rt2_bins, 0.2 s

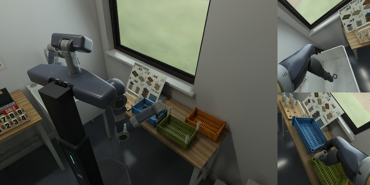R 365 -349 180, 4 2 -100, 96 29 4, 11, tips 15 33 124, 24 60 125, 6 59 124, -10 43 56, -22 42 51. L 380 443 400, 0 0 -100, -100 0 0, 96, tips 15 12 123, 21 -106 124, 4 -106 125, -13 -107 122, -28 -104 102. Base. Camera -513 -695 1138, 68 39 -62, 48 -88 -3

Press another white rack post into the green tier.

0 125 123 125 128 127 128 255 128 128 128 128 128 128 128 128 128 128 128 128 128 128 128 128 128 128 128 128 128 0 128 128 128 128 128 128 128 128 128 128 128 128 128 128 128 128 128 128
